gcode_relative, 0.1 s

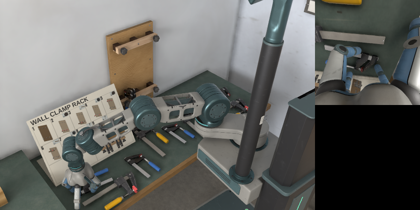R 342 618 22, 9 -6 -99, 58 82 0, 62, tips 0 -37 159, 125 0 136, 0 44 159, -86 0 157. Base. Camera -533 855 1119, 65 -45 -61, -57 -82 0

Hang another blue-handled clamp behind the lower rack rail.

G91 G1 X0.0 Y0.0 Z0.0 A0.0 B0.0 C0.0 S66.5
M100 (thumb) 0.0 1.0 -0.4
M100 (middle) 0.0 -1.8 -0.6
M100 (ring) -6.0 0.0 -3.5
